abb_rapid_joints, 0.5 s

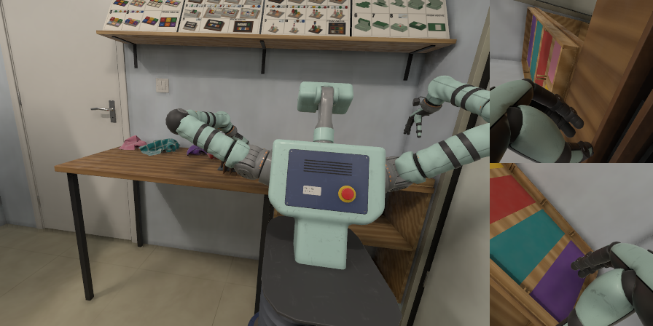R joints 82 147 -31 114 156 -84 37, 411 -395 1048, 0 0 -100, 100 0 0, 81, tips 13 -10 103, 18 89 104, 3 89 105. L joints 69 118 -41 115 158 -55 -73, 532 323 880, 50 1 -87, -2 100 0, 16, tips 12 -25 104, 18 -53 105, 4 -53 105. Torso joints 54. Base. Camera -661 153 1158, 96 12 -27, 14 -99 6
T_ROB_R: MoveAbsJ [81.5,147.1,-30.6,113.8,156.1,-84.1,37.5], vmax, fine, tool0;
T_ROB_R: g_MoveTo 80.6;
T_ROB_R: Set_thumb [12.6,-10.2,103.3];
T_ROB_R: Set_index [17.8,89.0,104.3];
T_ROB_R: Set_middle [3.4,89.5,105.3];
T_ROB_L: MoveAbsJ [69.0,118.0,-40.9,115.2,158.0,-54.7,-73.5], vmax, fine, tool0;
T_ROB_L: g_MoveTo 15.7;
T_ROB_L: Set_thumb [12.4,-25.0,104.3];
T_ROB_L: Set_index [17.6,-53.4,105.3];
T_ROB_L: Set_middle [3.6,-53.2,105.2];
Set_torso [54.5];
Set_base [0.0,0.0,0.0];

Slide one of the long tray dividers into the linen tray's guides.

T_ROB_L: MoveAbsJ [68.2,117.6,-42.3,116.0,157.3,-52.6,-75.7], vmax, fine, tool0;
T_ROB_L: g_MoveTo 15.6;
T_ROB_L: Set_thumb [12.1,-24.9,104.1];
T_ROB_L: Set_index [17.6,-53.4,104.8];
T_ROB_L: Set_middle [3.7,-54.0,105.0];
